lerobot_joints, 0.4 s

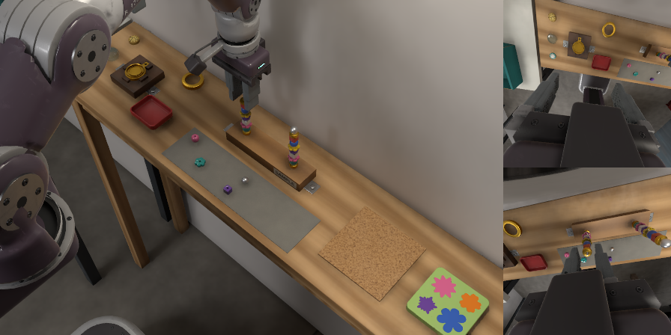R joints -14 64 8 73 0 35 14, 535 -71 130, 0 0 -100, 0 -100 0, 28. L joints 0 35 16 92 0 38 0, 490 188 258, 0 0 -100, 0 -100 0, 94. Torso joints 909. Base. Camera -2 -655 976, 41 44 -80, 69 -72 -5
{"right_j1.pos": -14.0, "right_j2.pos": 64.2, "right_j3.pos": 7.7, "right_j4.pos": 73.5, "right_j5.pos": -0.1, "right_j6.pos": 34.6, "right_j7.pos": 14.0, "right_grip.pos": 29, "left_j1.pos": -0.2, "left_j2.pos": 34.5, "left_j3.pos": 16.3, "left_j4.pos": 91.6, "left_j5.pos": -0.1, "left_j6.pos": 37.6, "left_j7.pos": 0.3, "left_grip.pos": 100, "t1.pos": 908.7, "forward.pos": 0.0, "left.pos": 0.0, "turn_left.pos": 0.0}

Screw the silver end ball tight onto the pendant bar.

{"right_j1.pos": -14.1, "right_j2.pos": 61.8, "right_j3.pos": 8.9, "right_j4.pos": 76.3, "right_j5.pos": -0.2, "right_j6.pos": 33.0, "right_j7.pos": 12.0, "right_grip.pos": 29, "left_j1.pos": -0.2, "left_j2.pos": 34.5, "left_j3.pos": 16.3, "left_j4.pos": 91.6, "left_j5.pos": -0.1, "left_j6.pos": 37.5, "left_j7.pos": 0.3, "left_grip.pos": 100, "t1.pos": 908.7, "forward.pos": -0.1, "left.pos": -0.1, "turn_left.pos": 0.0}
